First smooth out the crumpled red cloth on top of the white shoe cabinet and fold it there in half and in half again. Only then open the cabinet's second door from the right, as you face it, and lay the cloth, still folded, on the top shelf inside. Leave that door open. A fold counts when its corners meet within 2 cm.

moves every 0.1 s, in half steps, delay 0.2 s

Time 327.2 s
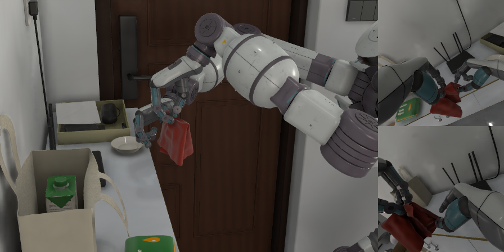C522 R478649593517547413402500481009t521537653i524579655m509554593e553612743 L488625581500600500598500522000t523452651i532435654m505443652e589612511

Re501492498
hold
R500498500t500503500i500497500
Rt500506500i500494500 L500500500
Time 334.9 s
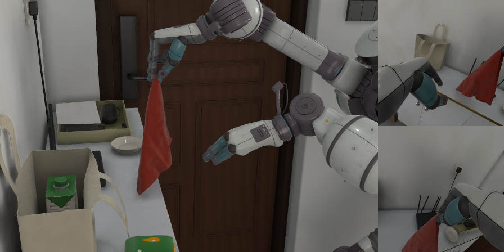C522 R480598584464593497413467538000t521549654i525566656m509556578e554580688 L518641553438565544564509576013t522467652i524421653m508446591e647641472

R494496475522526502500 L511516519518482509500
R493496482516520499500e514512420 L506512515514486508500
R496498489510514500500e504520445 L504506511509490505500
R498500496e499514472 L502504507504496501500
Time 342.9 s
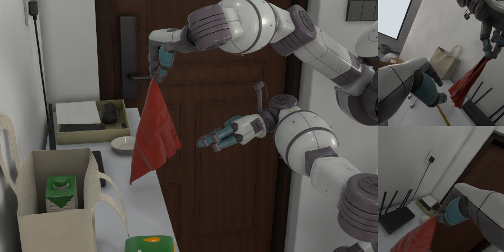C522 R481595581478591536451458576000t521549654i525566656m509556578e574578632 L512642579408539504511518598012t521465654i523419655m509446593e597642499

R502498501500506500500e512506479 L494498505497494500500e492400527
R503500500502506501500e510512477 L494498505497494500500e490446523
Re505506486 L495498504e492476514
hold
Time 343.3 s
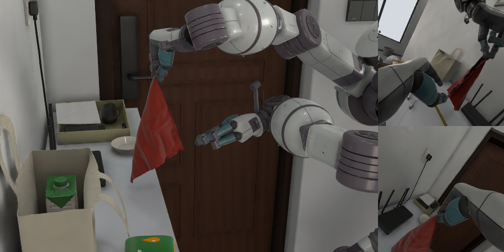C522 R481595581480591537455458579000t521549654i525566656m509556578e577580626 L511642582407537499507520598012t521465654i523419655m509446593e594618504

hold
hold
hold
hold
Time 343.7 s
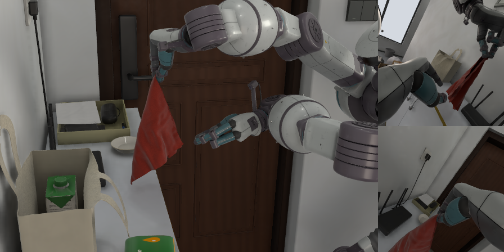C522 R481595581480590538456457579000t521549654i525566656m509556578e578580625 L510642582407537497505521598012t521465654i523419655m509446593e593615506

hold
hold
hold
hold
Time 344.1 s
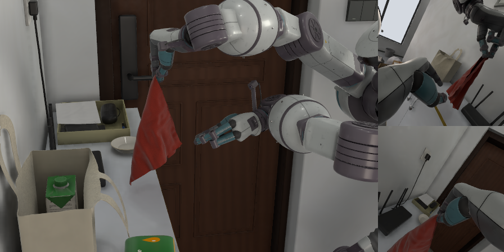C522 R481595581480590538456457579000t521549654i525566656m509556578e578580625 L510642582407537497505521598012t521465654i523419655m509446593e593615506

hold
hold
hold
hold
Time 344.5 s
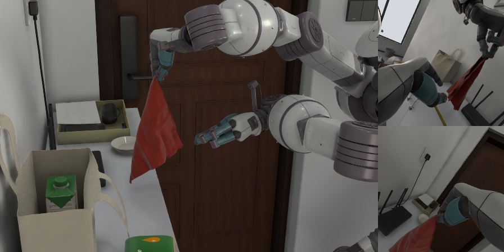C522 R482595581480590537456457579000t521549654i525566656m509556578e578580625 L510642582407537497505521598012t521465654i523419655m509446593e593615506

hold
hold
hold
hold
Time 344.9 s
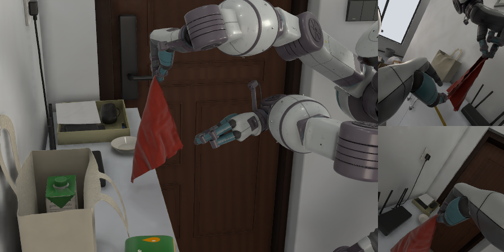C522 R481595581480590538456457579000t521549654i525566656m509556578e578580625 L510642582407537497505521598012t521465654i523419655m509446593e593615506

L498500499
L492500497500498500500
L485498493
L478498493
L473498489
L470500487e502500497
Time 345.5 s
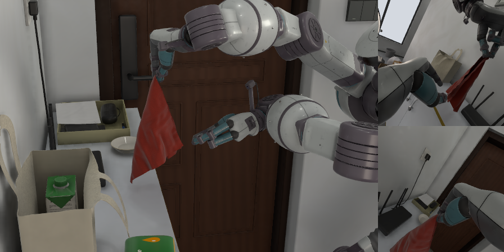C522 R481595581480590537456457579000t521549654i525566656m509556578e578580625 L508642581407537496504521598012t521465654i523419655m509446593e593615506

L472502491e501498498
L474504495e498498503
L477508497
L477506497
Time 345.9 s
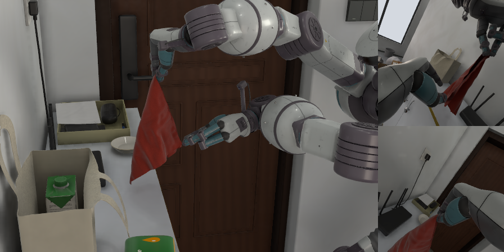C522 R482595581480590537456457579000t521549654i525566656m509556578e578580625 L501642579407537496504521598012t521465654i523419655m509446593e593615506

L480508500
L484506501e493520502
L489504501e494530498
L493504499e494526501
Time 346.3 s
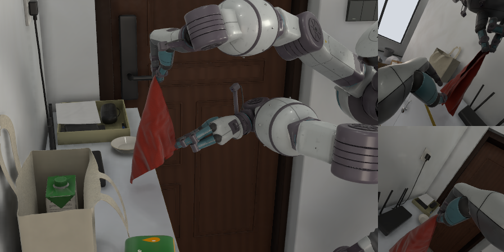C522 R481595581480590537456457579000t521549654i525566656m509556578e578580625 L497643578407537496504521598012t521465654i523419655m509446593e592616507

hold
L500500500
hold
hold
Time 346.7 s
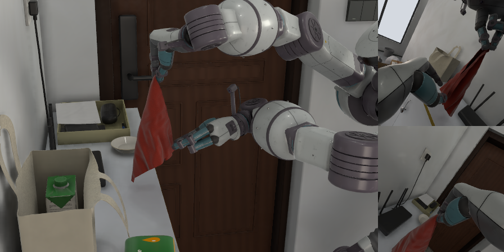C522 R481595581480590538456457579000t521549654i525566656m509556578e578580625 L495644578407537496504521598012t521465654i523419655m509446593e591621506

hold
hold
hold
hold
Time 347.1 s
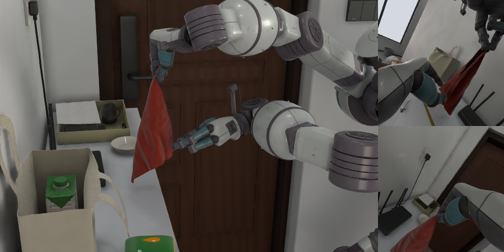C522 R481595581480590537456457579000t521549654i525566656m509556578e578580625 L495644578407537496504521598012t521465654i523419655m509446593e591621506

hold
hold
hold
hold
hold
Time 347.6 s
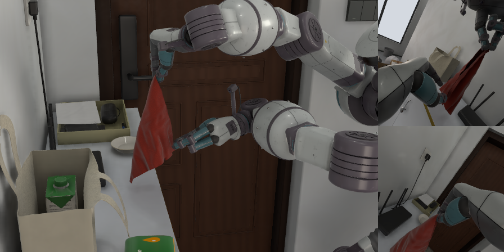C522 R481595581480590537456457579000t521549654i525566656m509556578e578580625 L495644578407537496504521598012t521465654i523419655m509446593e591621506

hold
hold
hold
hold
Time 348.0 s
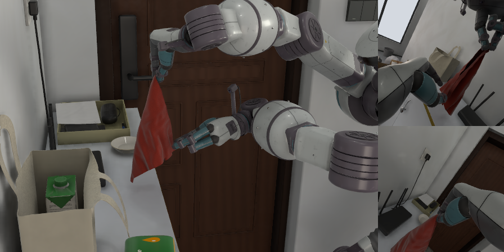C522 R481595581480590537456457579000t521549654i525566656m509556578e578580625 L495644578407537496504521598012t521465654i523419655m509446593e591621506

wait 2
L503498500
L506498499
L510496500
L516494502
L518494503
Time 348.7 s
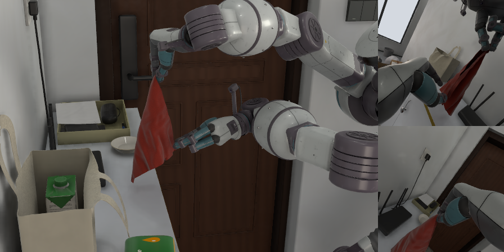C522 R481595581480590537456457579000t521549654i525566656m509556578e578580625 L496643578407537496504521598012t521465654i523419655m509446593e591621506

L518494503
L516496505
L512498507
L508500506
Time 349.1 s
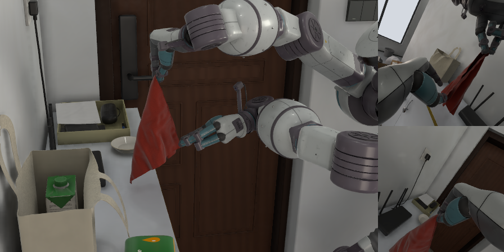C522 R481595581480590537456457579000t521549654i525566656m509556578e578580625 L500642579407537496504521598012t521465654i523419655m509446593e592621505

L505500504
hold
hold
hold
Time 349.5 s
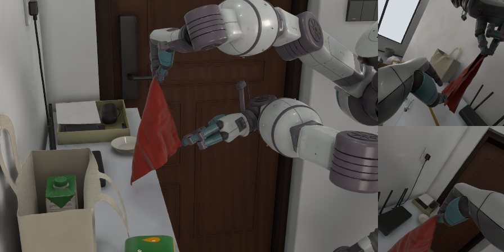C522 R481595581480590537456457579000t521549654i525566656m509556578e578580625 L502642580407537496504521598012t521465654i523419655m509446593e591621506

hold
hold
hold
hold
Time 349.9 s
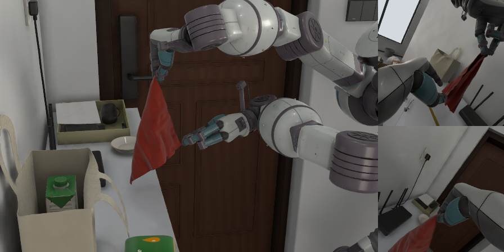C522 R481595581480590537456457579000t521549654i525566656m509556578e578580625 L502642580407537496504521598012t521465654i523419655m509446593e591621506

hold
hold
hold
hold
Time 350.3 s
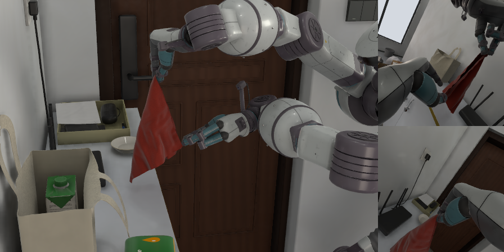C522 R481595581480590537456457579000t521549654i525566656m509556578e578580625 L502642580407537496504521598012t521465654i523419655m509446593e591621506

hold
hold
hold
hold
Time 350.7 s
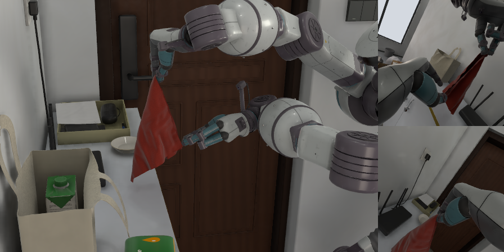C522 R481595581480590537456457579000t521549654i525566656m509556578e578580625 L502642580407537496504521598012t521465654i523419655m509446593e591621506

hold
hold
hold
hold
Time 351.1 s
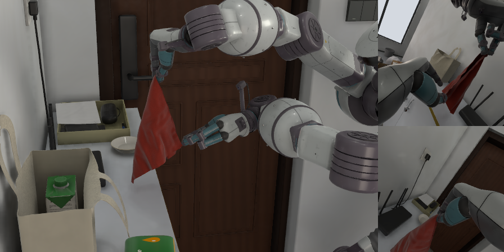C522 R481595581480590537456457579000t521549654i525566656m509556578e578580625 L502642580407537496504521598012t521465654i523419655m509446593e591621506

hold
hold
hold
hold
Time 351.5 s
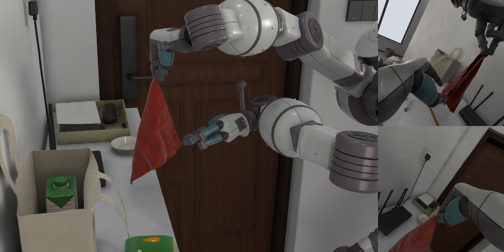C522 R481595581480590537456457579000t521549654i525566656m509556578e578580625 L502642580407537496504521598012t521465654i523419655m509446593e591621506

hold
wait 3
L500500503
L499498507e496494505
L499498512e493492509
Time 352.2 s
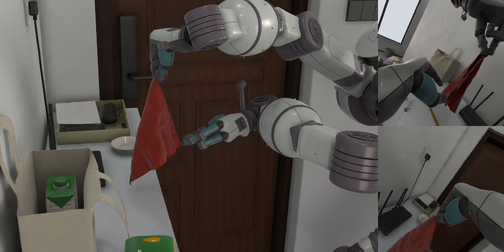C522 R481595581480590537456457579000t521549654i525566656m509556578e578580625 L502642580407537496504521598012t521465654i523419655m509446593e591621506

L499500514e490494513
L495502514
L490502513
L487504507
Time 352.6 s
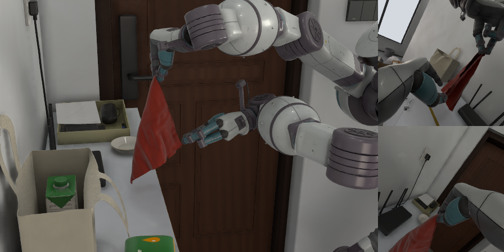C522 R481595581480590537456457579000t521549654i525566656m509556578e578580625 L501642582407537496504521598012t521465654i523419655m509446593e590620508

L485506503
R500500500 L484506501
L483506499
L486506499
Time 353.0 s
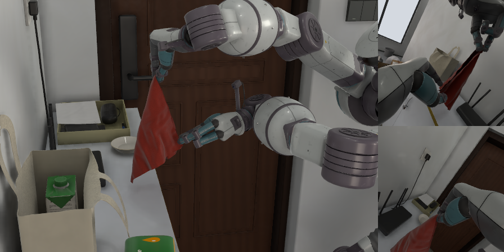C522 R481595581480590537456457579000t521549654i525566656m509556578e578580625 L498643584407537496504521598012t521465654i523419655m509446593e588620510

L487506500
L490504500
L493502499e498494503
hold
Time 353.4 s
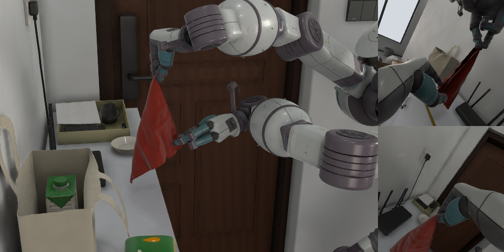C522 R481595581480590537456457579000t521549654i525566656m509556578e578580625 L495644584407537496504521598012t521465654i523419655m509446593e587622510

L500500500
hold
hold
hold
hold
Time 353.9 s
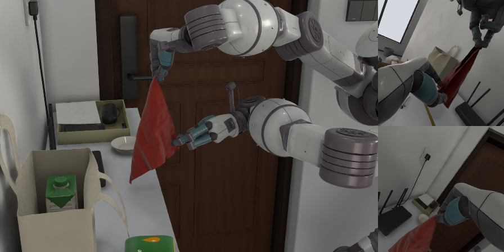C522 R481595581480590537456457579000t521549654i525566656m509556578e578580625 L494644584407537496504521598012t521465654i523419655m509446593e587621511

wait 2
L503500500
L504500498
L505498496
L508498496
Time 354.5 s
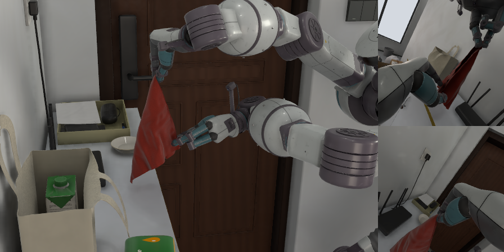C522 R481595581480590537456457579000t521549654i525566656m509556578e578580625 L495644584407537496504521598012t521465654i523419655m509446593e587621511

L514496495
L516496495
L519496495
L522496494
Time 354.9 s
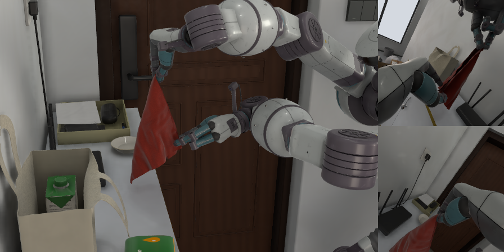C522 R481595581480590537456457579000t521549654i525566656m509556578e578580625 L497644583407537496504521598012t521465654i523419655m509446593e588621509

L522496492e511494489
L519496489e513494487
L515496487e512494491
L513498487
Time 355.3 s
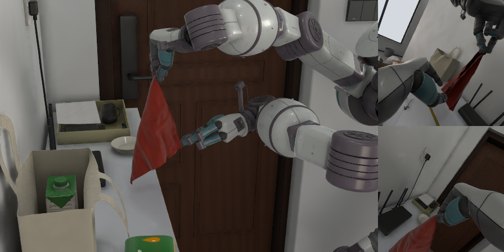C522 R481595581480590537456457579000t521549654i525566656m509556578e578580625 L501643582407537496504521598012t521465654i523419655m509446593e590621507

L507498491
L503498492
hold
hold
